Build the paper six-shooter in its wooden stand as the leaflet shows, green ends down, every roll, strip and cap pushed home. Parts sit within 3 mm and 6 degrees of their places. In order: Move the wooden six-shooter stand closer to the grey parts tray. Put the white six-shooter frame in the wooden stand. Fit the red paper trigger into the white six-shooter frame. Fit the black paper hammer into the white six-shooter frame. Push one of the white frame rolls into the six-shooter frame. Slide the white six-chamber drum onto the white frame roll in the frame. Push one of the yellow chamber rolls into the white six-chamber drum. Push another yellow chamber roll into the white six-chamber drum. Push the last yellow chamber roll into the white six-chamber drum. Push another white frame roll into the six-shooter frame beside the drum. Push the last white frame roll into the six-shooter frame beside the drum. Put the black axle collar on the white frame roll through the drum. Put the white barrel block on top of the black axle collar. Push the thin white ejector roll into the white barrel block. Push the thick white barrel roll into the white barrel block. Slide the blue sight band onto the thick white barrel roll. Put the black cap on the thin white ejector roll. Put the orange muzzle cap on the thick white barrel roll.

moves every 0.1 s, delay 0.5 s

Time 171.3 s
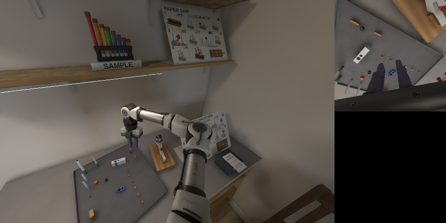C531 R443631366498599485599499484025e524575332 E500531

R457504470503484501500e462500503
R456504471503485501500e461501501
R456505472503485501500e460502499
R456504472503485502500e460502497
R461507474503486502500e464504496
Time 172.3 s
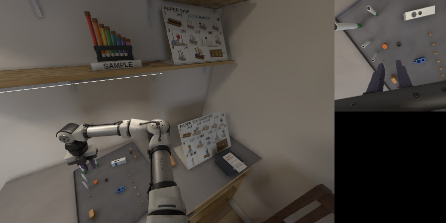C531 R395636335501600497591500541025e485575336 E500531

R500500500e500500500
R500499500500499500500e500498500
Re499501500
hold
hold
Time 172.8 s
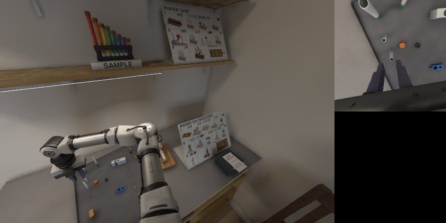C531 R385644329500600500586500551025e475579335 E500531

R502508501500501500492
R504514502
R503518502
R501517502
R500516501
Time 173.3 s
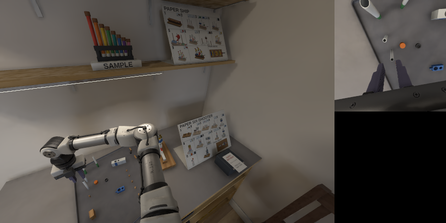C531 R385645329500600500585500552025e475580335 E500531

R500513500
R500507500
hold
hold
R500500500500500500495
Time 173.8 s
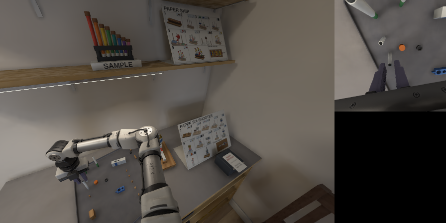C531 R386651329500600500586500551018e476584335 E500531

hold
hold
hold
R500500500500500500497
hold
R500500500500500500497
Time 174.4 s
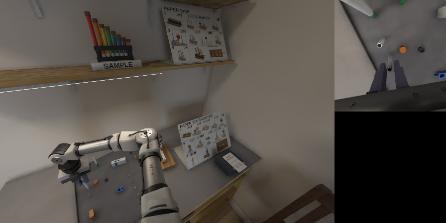C531 R386655330500600500586500552017e476586335 E500531

hold
hold
hold
R501486500
R502471500
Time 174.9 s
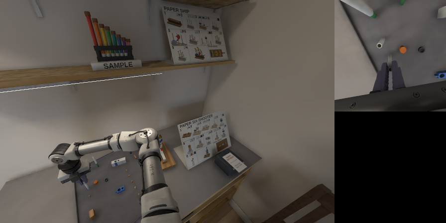C531 R386656330500600500586500552009e476586335 E500531

R506462505500500500497e507477502
R512462511e512476502
R523471519500501500500e523481503
R534482525500502500500
R540488531500502500500
R542492533500502499500
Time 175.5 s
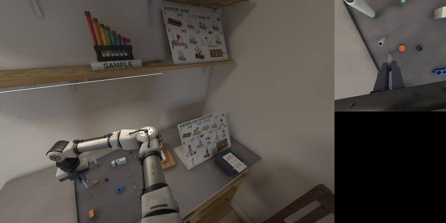C531 R387649329500600500586500552007e476583335 E500531

R542492533500503499500e539494499
R543492532500503500500e538494498
R544492531500502500500e539496496
R543493531500502500500e534497495
R543494531500502499500e531499494
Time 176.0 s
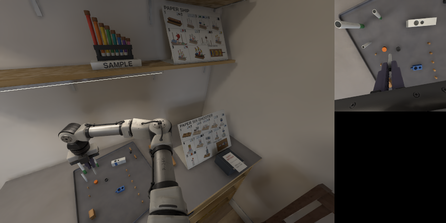C531 R401635340500600500587500550007e491574337 E500531

R543492532500502499500e529496493
R543492533500503500500e528496492
R543493534500503500500e525497492
R543493534500502500500e521498493
R542492533500502500500e519498493
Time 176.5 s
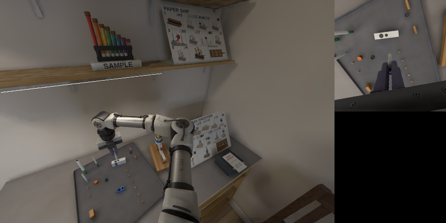C531 R424631358500600500589500546007e512573335 E500531

R542493532501503499500e517498493
R541493531501503499500e515498493
R541493532500502500500e512498494
R540494532500502500500e508500496
R536496528e504498498
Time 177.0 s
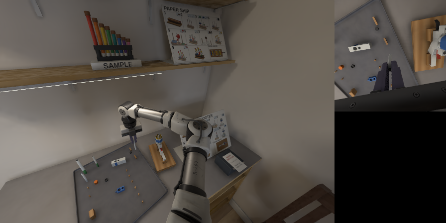C531 R448627376500600500591500542007e526571331 E500531

R528499521501502499500
R517506513
R507512505
R502510502500500500500
hold
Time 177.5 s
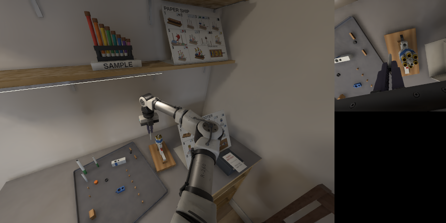C531 R470623393500600500593500538007e533571328 E500531

hold
hold
R499501500
R499502500
R499504500
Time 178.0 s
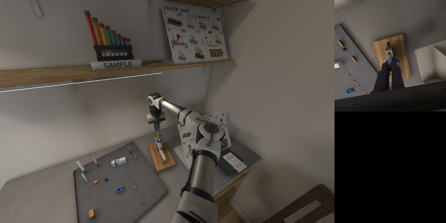C531 R479626399501600501593499536007e534572328 E500531

R499505500
R500505500
R500505500
R500505500
R500505500
R500505500
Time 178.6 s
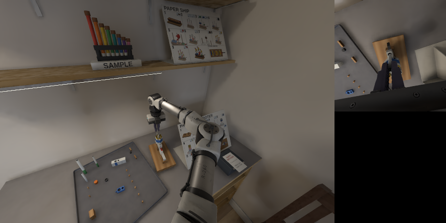C531 R479627399501600501593499536007e534573328 E500531

R500505500
R500505500
R500505500
R500504500
hold
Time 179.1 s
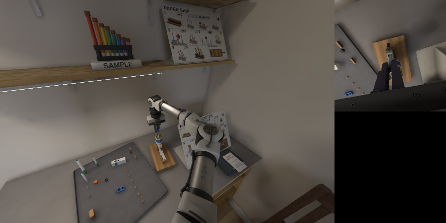C531 R478630399500600501593499536007e534574328 E500531

hold
hold
R500501500500500500507
hold
hold
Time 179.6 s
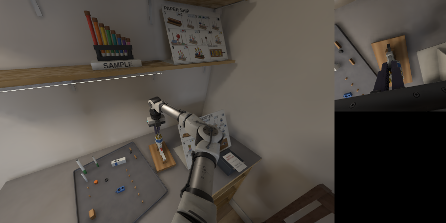C531 R478632399500600501593499536007e534576328 E500531

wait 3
R500495500
R500486500
R497481498500502500500e498487500
R492483495500505500500
R483490489500511500511
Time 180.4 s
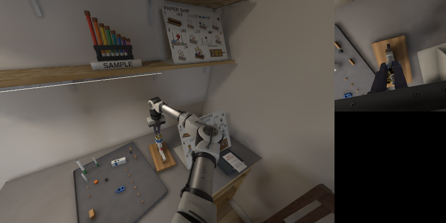C531 R478633399500600501593499536014e535576328 E500531

R471499482500518500500
R462504476500524500500e489498505
R456505471500528500500e486497506
R452505469500529500500e484498506
R451506471499530501500e477500509
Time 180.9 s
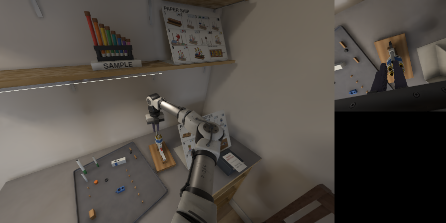C531 R476626398500600501595499531014e534572328 E500531

R451507472499530501500e474499509
R451507471500530500500
R452506471500530500500
R453505471500530500500e469500507
R453504471500530501500e468499506
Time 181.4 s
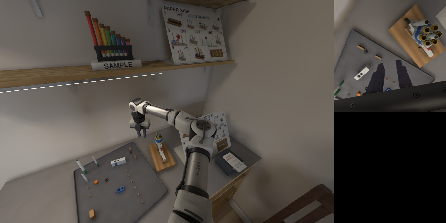C531 R453628384501600501599499483025e528571331 E500531

R452504470500530501500e465499505
R452504470500530500500e463497503
R452504471500530500500e459499502
R452504472500530501500e461500500
R452505472500530501500e459501498
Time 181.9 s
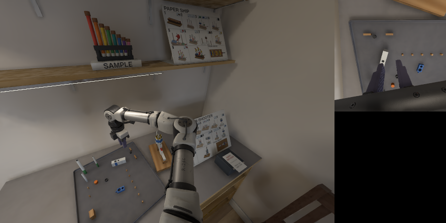C531 R427631368501600500574500433025e513571335 E500531

R452506472500530500500e457501495
R452507472500529500500e455503493
R457510475500526501500e460504492
R467515480500521501500
R479520487500514500500
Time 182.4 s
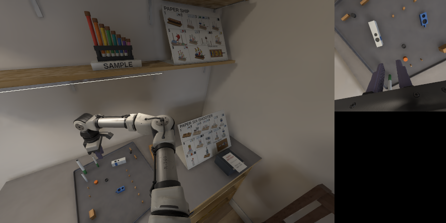C531 R403633354500600500532500405025e492570337 E500531

R490522493500507500500
R497517497
R500508499500501501500
hold
hold
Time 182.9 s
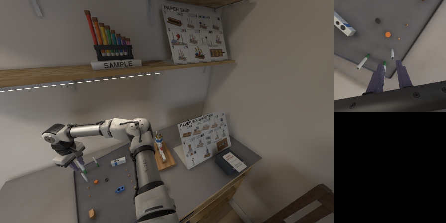C531 R379639340500600500480500402025e470572333 E500531

hold
R501506501500500500492
R502513502
R503517503
R502517502
